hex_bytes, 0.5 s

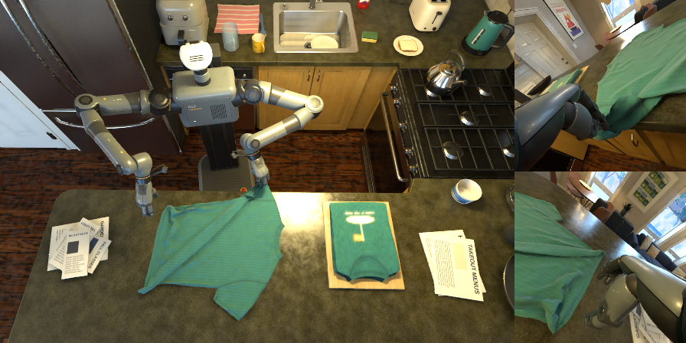R -479 1295 500, -1 100 -3, -7 -3 -100, 67, tips 17 5 123, 27 89 125, 6 89 124, -13 41 67. L -8 1402 659, 2 99 -17, -54 16 83, 0, tips 11 -48 120, 22 -35 118, 6 -64 127, -13 -48 119. Base. Camera 1459, -1 89 46, 100 1 0

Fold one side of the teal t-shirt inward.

85769A8608408087F04C5800800800800800800800800800800800800800800800800800800FFF800800800800800800800800800800800800800800800
